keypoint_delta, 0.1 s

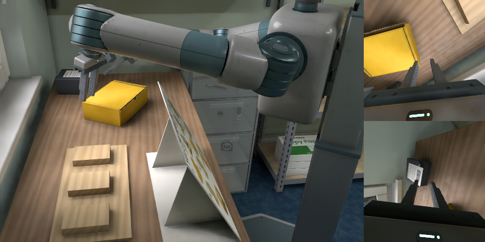R -337 608 1506, -76 64 -5, 64 77 8, 39. L -328 584 1187, -22 97 10, -44 -1 -90, 38. Base. Camera 1492, 1 50 87, 100 -3 0

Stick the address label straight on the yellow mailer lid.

R482507500499500505499500500 L497501497499499496490498500 B500500500
